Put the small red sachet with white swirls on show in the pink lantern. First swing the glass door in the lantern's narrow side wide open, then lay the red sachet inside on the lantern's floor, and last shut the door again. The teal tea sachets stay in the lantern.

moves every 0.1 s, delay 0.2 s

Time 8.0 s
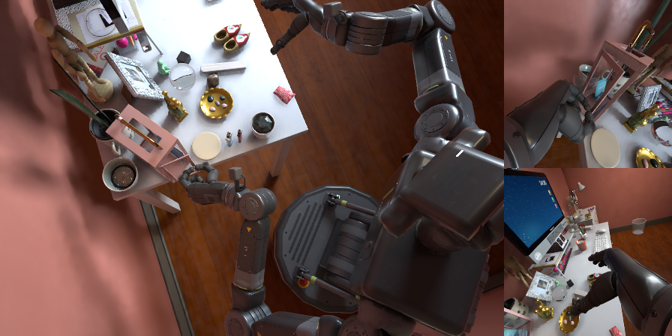C578 R512682371420559490485496599096t515488623i521606624m504606625r487607622l472604602e612699381 L462732299462553576589500545000t518465606i519448608m506456568r490459561l479460555e499735201

Lt500499500i500501500
Lt500501500i500499500
Lt500502500i500499500
L500499499t500503500i500498500
Lt500503500i500497500
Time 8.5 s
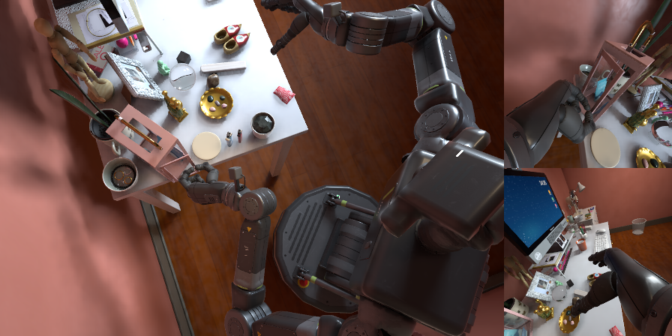C578 R512682371420559490485496599096t515488623i521606624m504606625r487607622l472604602e612699381 L462732299462553576589500545000t518465606i519447608m506456568r490459561l479460555e499735201

Lt500506500i499492500m500500501r500500501l500500501
Lt499510502i498486500m500500502r500500502l500500502
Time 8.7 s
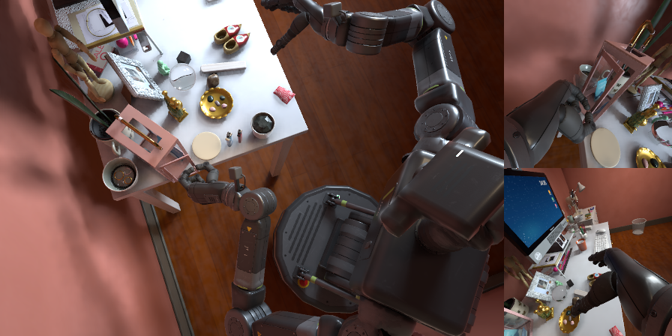C578 R512682371420559490485496599096t515488623i521606624m504606625r487607622l472604602e612699381 L462732299462553576589500545000t518466606i519446608m506456568r490459561l479460555e499735201

Lt499514501i498483500r500501503
Lt498511502i498487500m500500504r500501503l500500502
